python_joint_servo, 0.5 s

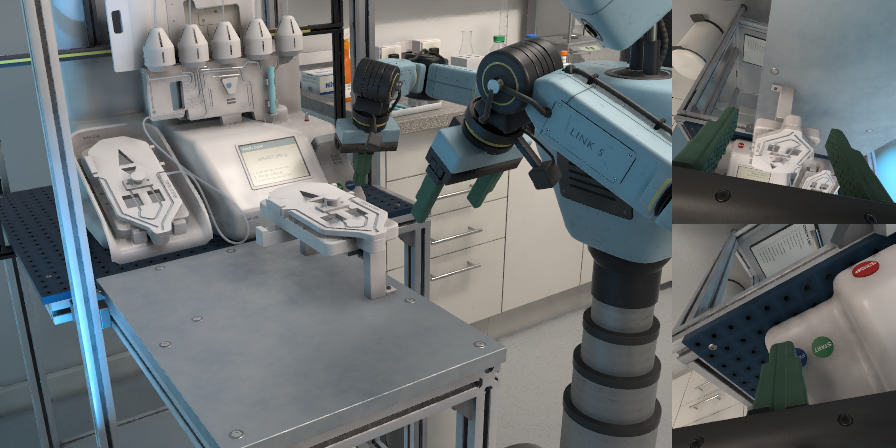R joints 103 100 -92 142 -97 110 -37, 230 -450 66, 0 -31 -95, 97 -24 7, 0. L joints 88 33 -62 108 104 -85 -12, 399 29 187, 0 -53 -85, 100 2 0, 80. Torso joints 228. Camera 980 737 511, -47 -81 -36, -86 51 -3
right.servo_j([1.791, 1.747, -1.607, 2.474, -1.693, 1.919, -0.644])
right.gripper.move(0.000)
left.servo_j([1.533, 0.569, -1.081, 1.877, 1.814, -1.479, -0.202])
left.gripper.move(0.080)
torso.move(0.228)

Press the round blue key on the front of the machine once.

right.servo_j([1.779, 1.774, -1.616, 2.457, -1.716, 1.890, -0.682])
